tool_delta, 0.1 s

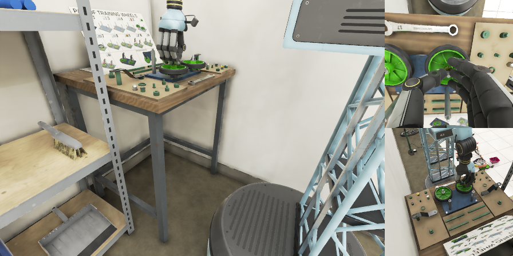R -74 124 812, -3 100 -4, -54 -5 -84, 5, tips 0 -17 174, 30 5 177, 0 11 178, -30 9 177. Base. Camera 1012, 2 49 87, 100 -3 0

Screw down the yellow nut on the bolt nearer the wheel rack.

R500500505500500500495t500501500i500500500m500496499r500501500 B500500500
